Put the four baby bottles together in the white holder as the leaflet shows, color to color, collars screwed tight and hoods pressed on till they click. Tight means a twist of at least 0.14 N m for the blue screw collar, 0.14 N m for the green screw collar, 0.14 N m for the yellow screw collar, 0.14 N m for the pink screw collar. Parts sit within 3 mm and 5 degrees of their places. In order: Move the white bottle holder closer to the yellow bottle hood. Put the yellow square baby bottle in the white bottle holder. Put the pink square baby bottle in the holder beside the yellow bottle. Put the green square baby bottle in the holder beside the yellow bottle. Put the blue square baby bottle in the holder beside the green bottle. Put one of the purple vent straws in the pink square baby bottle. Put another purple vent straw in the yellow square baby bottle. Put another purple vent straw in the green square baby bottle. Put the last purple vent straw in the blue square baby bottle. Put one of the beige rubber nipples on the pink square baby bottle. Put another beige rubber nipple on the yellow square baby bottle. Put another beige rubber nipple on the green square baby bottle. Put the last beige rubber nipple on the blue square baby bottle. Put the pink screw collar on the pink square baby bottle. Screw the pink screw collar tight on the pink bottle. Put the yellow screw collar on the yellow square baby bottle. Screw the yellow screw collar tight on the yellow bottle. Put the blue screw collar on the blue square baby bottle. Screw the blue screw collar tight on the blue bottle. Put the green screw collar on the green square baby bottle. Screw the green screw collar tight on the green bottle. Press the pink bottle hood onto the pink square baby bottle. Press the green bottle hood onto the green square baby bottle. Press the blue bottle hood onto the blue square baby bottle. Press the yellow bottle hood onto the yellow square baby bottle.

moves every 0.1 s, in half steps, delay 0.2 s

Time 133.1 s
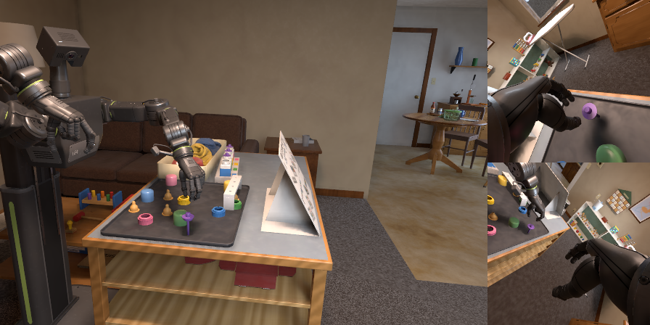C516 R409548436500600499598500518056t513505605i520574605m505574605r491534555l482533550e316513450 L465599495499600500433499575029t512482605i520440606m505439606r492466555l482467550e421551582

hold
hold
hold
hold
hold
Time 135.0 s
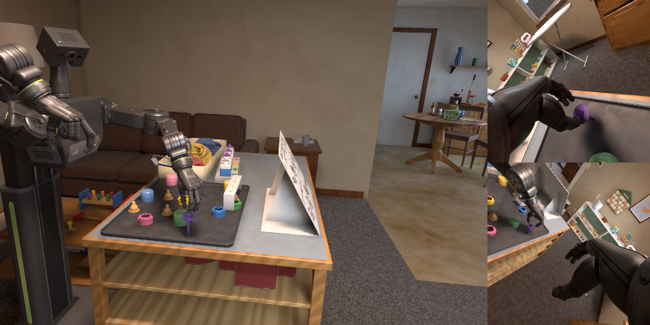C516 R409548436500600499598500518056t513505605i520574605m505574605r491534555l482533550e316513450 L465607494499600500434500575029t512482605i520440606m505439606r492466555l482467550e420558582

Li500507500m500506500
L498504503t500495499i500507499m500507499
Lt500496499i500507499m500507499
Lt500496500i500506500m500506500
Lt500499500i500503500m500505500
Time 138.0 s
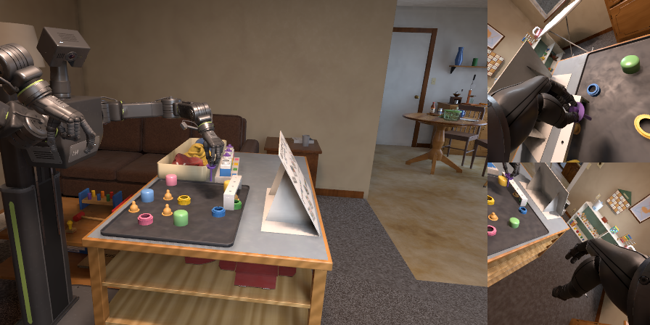C516 R409548436500600500598500518056t513505605i520574605m505574605r491534555l482533550e316513449 L477588564500600500434500575007t513473604i520453605m505453605r491464547l482465543e422551645

L524478645e457494565
L523478644e456494560
L523476644e462490549
L520478641
L519478639
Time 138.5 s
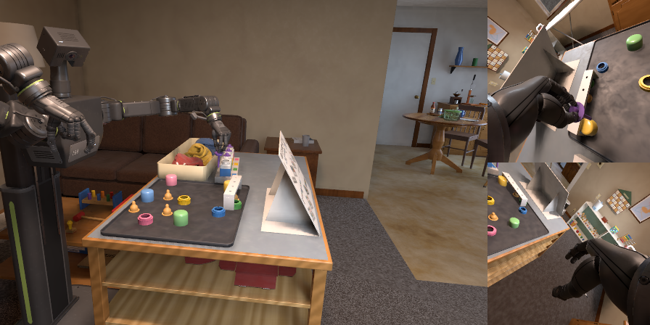C516 R409548436500600500598500518056t513505605i520574605m505574605r491534555l482533550e316513449 L482583597500600500434500575007t513473604i520453605m505453605r491464547l482465543e411551663

L518486625
L514502607
L510514579
L505524546
L500522523
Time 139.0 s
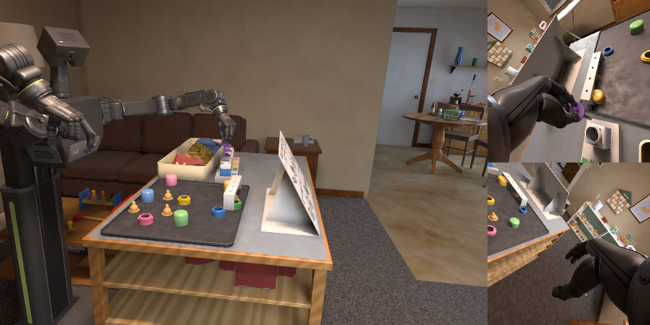C516 R409548436500600499598500518056t513505605i520574605m505574605r491534555l482533550e316513449 L486579621499600500434500575007t513473604i520453605m505453605r491464547l482465543e406551669

L498518509
hold
hold
hold
hold
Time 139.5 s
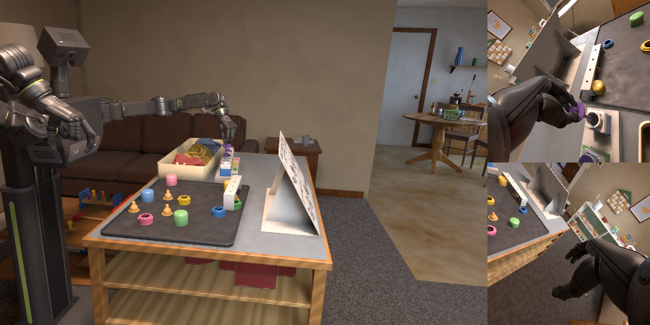C516 R409548436500600499598500518056t513505605i520574605m505574605r491534555l482533550e316513449 L487583627499600500434499575007t513473604i520453605m505453605r491464547l482465543e405553670

hold
hold
L497502498
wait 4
L499514502498498499500
L499530502497498498500
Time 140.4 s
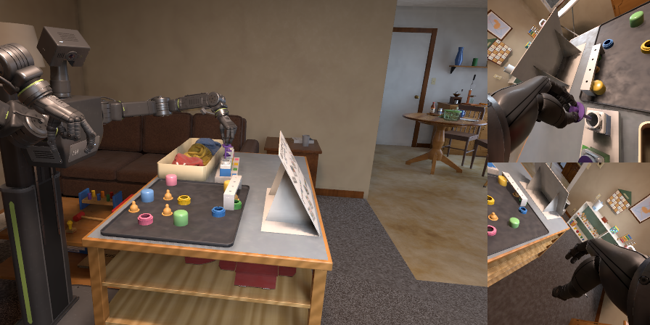C516 R409548436500600499598500518056t513505605i520574605m505574605r491534555l482533550e316513449 L487583627499600500434499575007t513473604i520453605m505453605r491464547l482465543e405553670

L499546502
L499556502497500498500e492512507
L499560502e495516504
L499560502e496518502
L497552500e500516500
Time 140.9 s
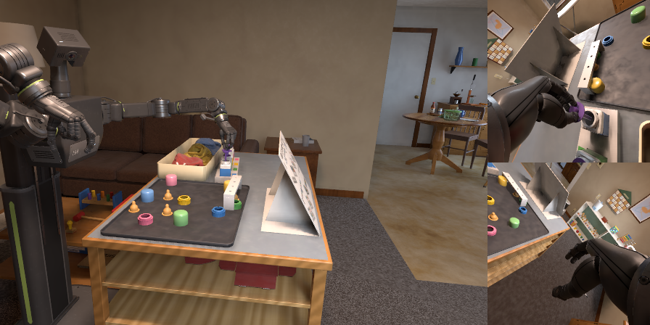C516 R409548436500600499598500518056t513505605i520574605m505574605r491534555l482533550e316513449 L487592627500600499433501575007t513473604i520453605m505453605r491464547l482465543e403556671

L497542500
L497532500
L497524500
L497516500
L497510500
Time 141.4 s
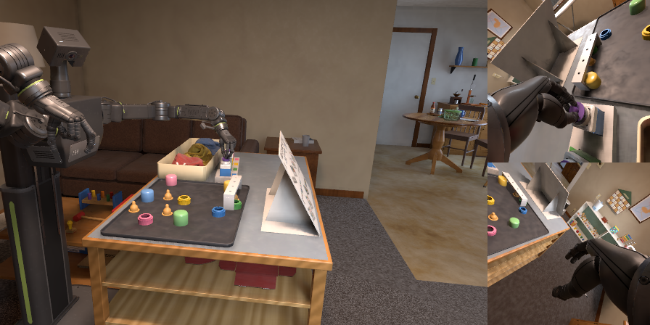C516 R409548436500600499598500518056t513505605i520574605m505574605r491534555l482533550e316513449 L487600627501600498433502575007t513473604i520453605m505453605r491464547l482465543e403559671

hold
L499504502
Li498509496m500505497
hold
hold
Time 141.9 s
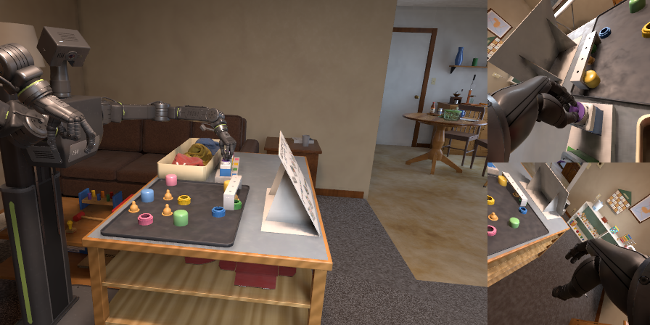C516 R409548436500600499598500518056t513505605i520574605m505574605r491534555l482533550e316513449 L487601627501600498433502575007t513473604i520453605m505453605r491464547l482465543e403559671

hold
Lt502489497i498507498m500504499
Lt501496499i499502499m500501499
Lt500501500i500499500m500499500
Lt500501500m500499500
Lt500502500i500499500m500498500
Lt500502500i500498500m500497500
Lt500505500i500492500m500492500r500501501l500500501
L497500500t500508500i500489500m500490500r500502503l501502502
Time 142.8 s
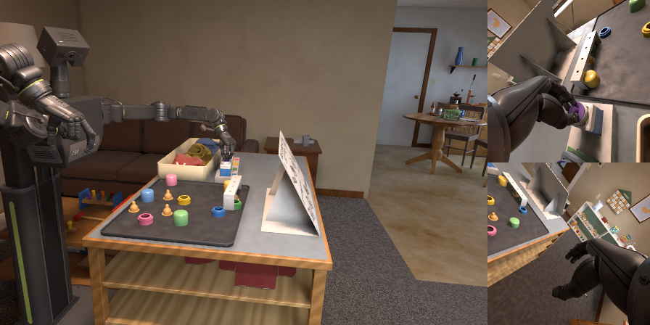C516 R409548436500600499598500518056t513505605i520574605m505574605r491534555l482533550e316513449 L487602627501600498433502575012t512475604i521451605m505451605r491464547l482465543e403560671

Lt500506500i499491500r500501505l500502504
Lt500502500l500501503
Lr500500502
Lr500500502l501500501
Ll501500501
Lr500500502l500500501
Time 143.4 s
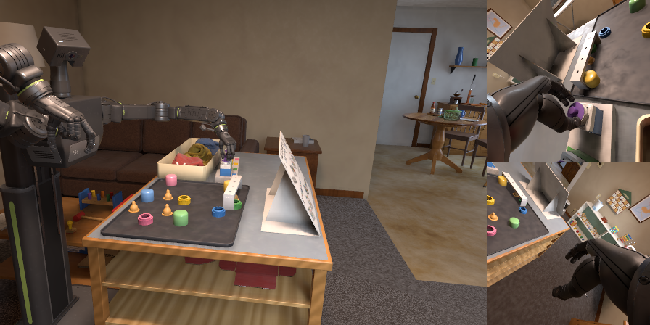C516 R409548436500600499598500518056t513505605i520574605m505574605r491534555l482533550e316513449 L487602627501600498433502575029t512482604i520440605m505440605r491466553l482467547e403560671

L497500500r500500502l500500501
L496486499l500500501
L490470493t500503500i500497500m500497500l500500501
L472460474500504500500t500506500i500493500m500493500r500500501l500500501
L452460448500508500500i500494500l501500501
L430478423500510500500
L417496411500512500500
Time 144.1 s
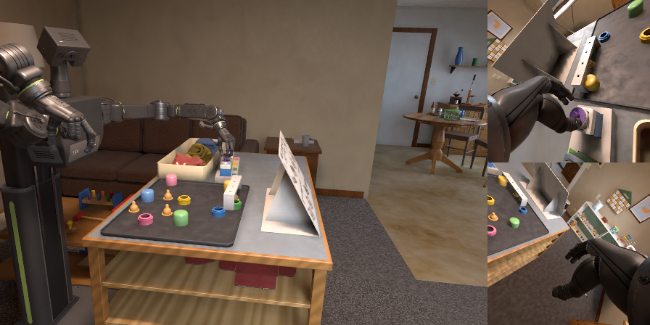C516 R409548436500600499598500518056t513505605i520574605m505574605r491534555l482533550e316513449 L484596623501600499435502576039t512486604i520434605m505434605r491466555l482467549e402558673

L412512402499512502500e491492508
L410520400499514502500e495498504
L410524400500514503500e505498496
L409528399500514503500
L409528399499512502500
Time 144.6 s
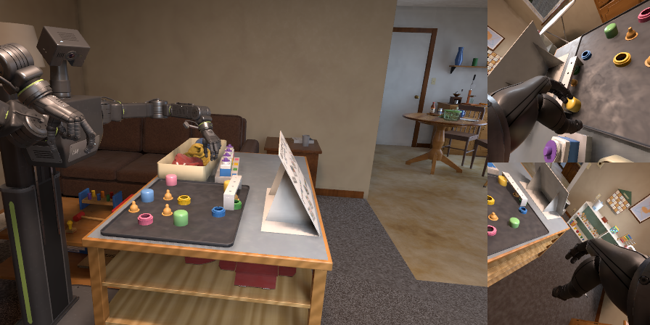C516 R409548436500600499598500518056t513505605i520574605m505574605r491534555l482533550e316513449 L467597604501600499441501581041t512487604i520433605m505433605r491466555l482467550e399557674

L406526400499512502500
L406526400499514502500
L406528402500514500500
L411528406500512500500
L417528411500512500500
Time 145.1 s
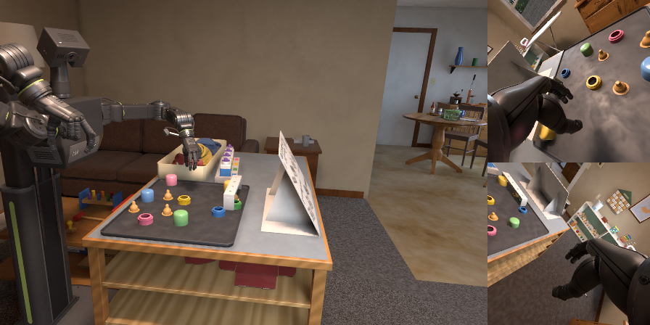C516 R409548436500600499598500518056t513505605i520574605m505574605r491534555l482533550e316513449 L450602585500600500448500586041t512487604i520433605m505433605r491466555l482467550e402559672

L429530425499510502500
L444534442499508502500
L464532465
L479530484
L491522495
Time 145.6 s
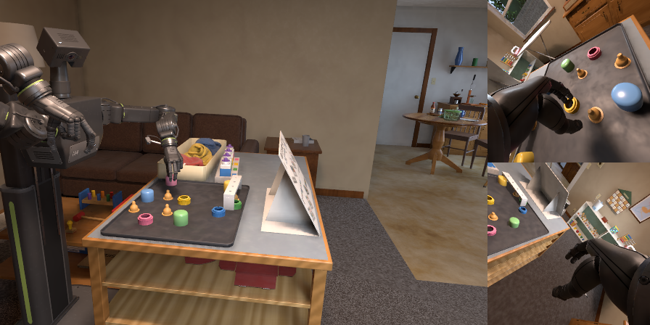C516 R409548436500600499598500518056t513505605i520574605m505574605r491534555l482533550e316513449 L434609568500600500455500589041t512487604i520433605m505433605r491466555l482467550e411563663

hold
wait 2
L499502502
Le501490498
hold
hold
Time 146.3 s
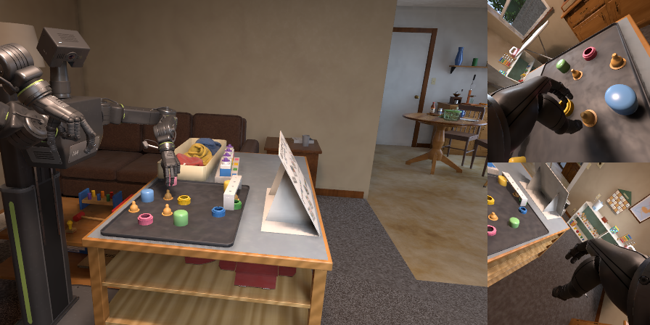C516 R409548436500600499598500518056t513505605i520574605m505574605r491534555l482533550e316513449 L433611567499600500455500589041t512487604i520433605m505433605r491466555l482467550e411565662

hold
L497516500
L497532500502502501500
L499546502
L499550502
